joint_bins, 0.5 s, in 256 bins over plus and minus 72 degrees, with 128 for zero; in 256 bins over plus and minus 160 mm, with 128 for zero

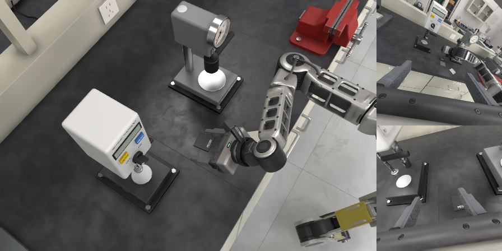R joints 81 57 -71 120 -146 106 87, 507 -326 105, 64 -52 -56, -63 -78 -1, 76. L joints 58 32 -3 138 -93 88 37, 346 90 273, 47 -84 -28, -79 -54 29, 110. Torso joints 282. Camera 553 46 953, -2 -46 -89, -98 19 -8

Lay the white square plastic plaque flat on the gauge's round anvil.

172 118 72 131 160 141 182 177 127 129 128 128 128 127 128 255 129
